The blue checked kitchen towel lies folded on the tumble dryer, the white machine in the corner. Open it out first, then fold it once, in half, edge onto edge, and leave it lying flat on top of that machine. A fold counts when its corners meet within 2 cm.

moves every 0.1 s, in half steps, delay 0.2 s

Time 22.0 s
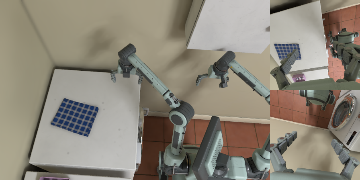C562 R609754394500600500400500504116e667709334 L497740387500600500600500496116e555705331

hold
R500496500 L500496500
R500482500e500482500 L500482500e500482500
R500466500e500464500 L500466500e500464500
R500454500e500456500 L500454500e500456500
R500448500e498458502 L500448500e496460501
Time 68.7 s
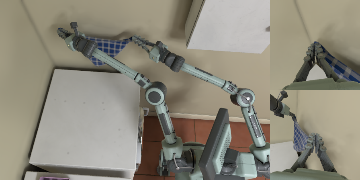C562 R506706429421504561561499579002e632721360 L414704434430531564568504573001e529703353

hold
hold
hold
hold
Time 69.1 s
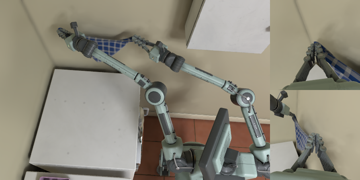C562 R506706429421504561561499579002e632721360 L414704434430531564568504573001e529703353

hold
hold
hold
hold
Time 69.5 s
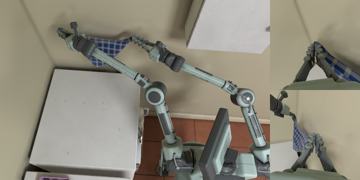C562 R506706429421504561561499579002e632721360 L414704434430531564568504573001e529703353

hold
hold
hold
hold
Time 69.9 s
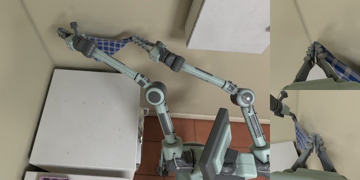C562 R506706429421504561561499579002e632721360 L414704434430531564568504573001e529703353

hold
hold
hold
hold
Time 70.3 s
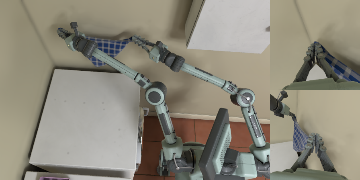C562 R506706429421504561561499579002e632721360 L414704434430531564568504573001e529703353

hold
hold
hold
hold
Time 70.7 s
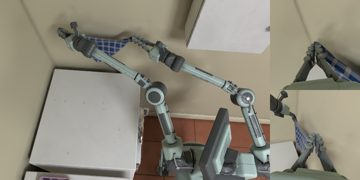C562 R506706429421504561561499579002e632721360 L414704434430531564568504573001e529703353

hold
hold
hold
hold
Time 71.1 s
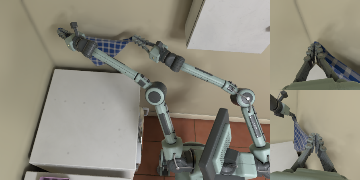C562 R506706429421504561561499579002e632721360 L414704434430531564568504573001e529703353

hold
hold
hold
R500504498 L498504498
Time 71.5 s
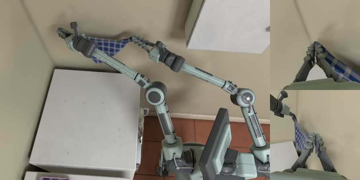C562 R506706429421504561561499579002e632721360 L414704434430531564568504573001e529703353

R500524486494500497500 L498524486495500495500
R501546472487500494500 L497550471490500488500
R501564460481498491500 L493570456488500486500
R500576451480498488500 L493580448487500484500
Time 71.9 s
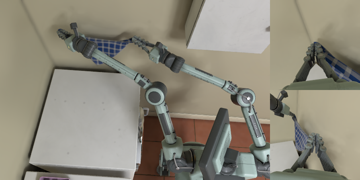C562 R506708428421506561561500579002e633721361 L414706432430533564568504573001e529703353

R499582445480498488500e517500507 L493584444483500481500
R498582441481496491500e513500506 L494584440483500483500
R497582437481496491500 L493580436485500483500
R497580437483496491500 L493578434485500483500e485492483
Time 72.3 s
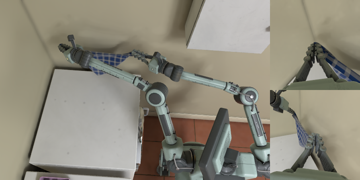C562 R506726416421522557560508580002e638721363 L412725420436549559569503572001e529700350

R497578437483494493500 L493578434483500483500e483496483
R497580435483494493500 L495580436484500485500
R497580435483494493500 L495580436484500485500
R495578434483494493500e495516507 L493578436485502483500
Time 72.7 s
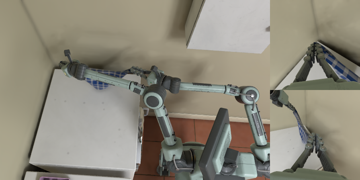C562 R506741404420531552558514580002e639723365 L411740407442562553570503572001e527699347

R497578435483494493500e493514505 L493578434483502483500
R497578435485492491500 L493578434483502481500
R497576435485490491500 L495578434481502481500
R495574434485488493500 L493578436481502479500
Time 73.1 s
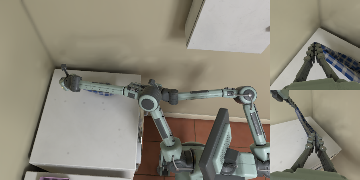C562 R505759389420541544555522581002e639727367 L410758393451574546571503570001e521700344

R497574435487488494500e491526507 L493578436481502479500
R497574435487488494500e489524504 L493578434481504479500
R498570431487488494500e485526504 L493572432483504481500
R498564431487488494500e485526504 L493566432483502483500
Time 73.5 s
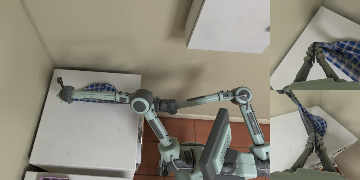C562 R504775375419549532550527582002e637734369 L408775379465587535572501569001e512706344

R499552435491488494500 L495556436484500485500
R498540441493490495500 L494544442488500488500
R498530451494492497500 L496532451491500490500e476514486
R498522461494494497500 L498524461493500493500e482510487
